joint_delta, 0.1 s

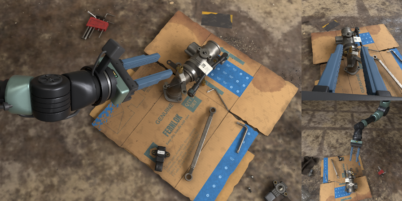R joints 69 -17 -19 106 42 -48 122, 443 -217 189, 85 -18 -50, -21 -98 0, 32. Torso joints 17. Camera 202 -408 801, 27 23 -93, 70 -72 2

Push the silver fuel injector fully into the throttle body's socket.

done
